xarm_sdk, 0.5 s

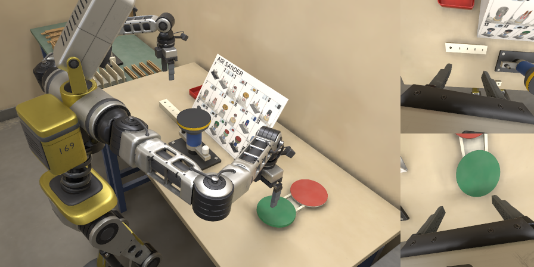R 341 -459 103, -1 0 -100, -13 -99 0, 110. L 486 150 221, 0 0 -100, -34 -94 0, 70. Base. Camera -330 -886 934, 55 57 -62, 72 -69 0
right.set_servo_cartesian([341.1, -459.1, 102.8, -180.0, 0.4, -7.6])
right.set_gripper_position(847)
left.set_servo_cartesian([485.7, 150.3, 221.2, 179.9, 0.1, -19.9])
left.set_gripper_position(541)
base.move(0.0, 0.0, 0.0)

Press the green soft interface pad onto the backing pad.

right.set_servo_cartesian([333.9, -507.3, 84.4, -180.0, 0.0, 0.3])
right.set_gripper_position(850)
left.set_servo_cartesian([485.7, 150.4, 221.1, 179.9, 0.1, -19.9])
base.move(-0.1, 0.0, 0.0)
